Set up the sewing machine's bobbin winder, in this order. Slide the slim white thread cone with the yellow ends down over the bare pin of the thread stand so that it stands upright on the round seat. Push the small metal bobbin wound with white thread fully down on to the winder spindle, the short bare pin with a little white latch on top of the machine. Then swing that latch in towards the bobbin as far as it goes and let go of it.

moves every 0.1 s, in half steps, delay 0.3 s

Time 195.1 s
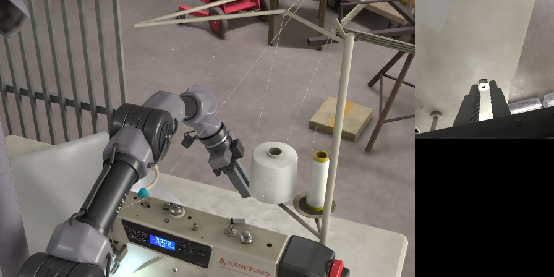C535 R526770575546588492517500598018e471680511

R491490486500510500500
R483478473500522503500
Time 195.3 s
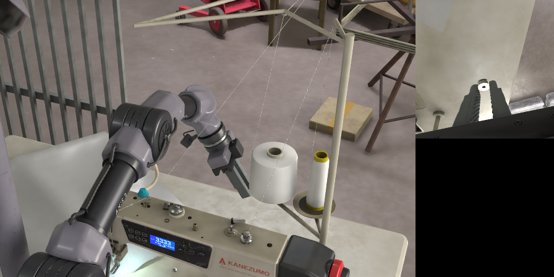C535 R526770574546588492518500598018e471680511

R478466461500530503500
R476460452498536501500
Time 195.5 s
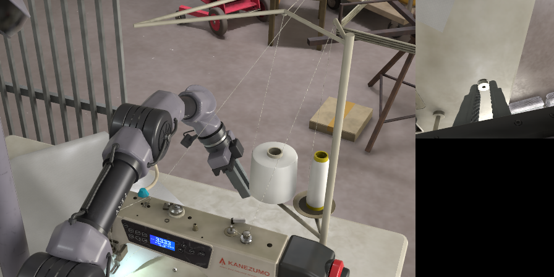C535 R526770574546588491519500598018e471680511

R476454447498540501500
R481452446498540501500
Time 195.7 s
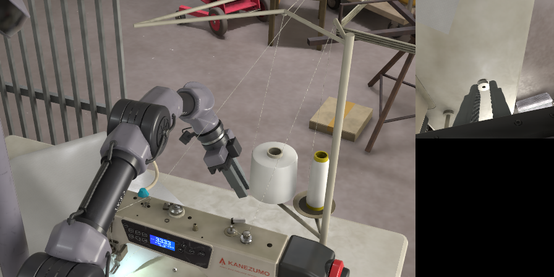C535 R524767571545589487528499596018e470677510

R485450442497540500500
R486450439496540498500
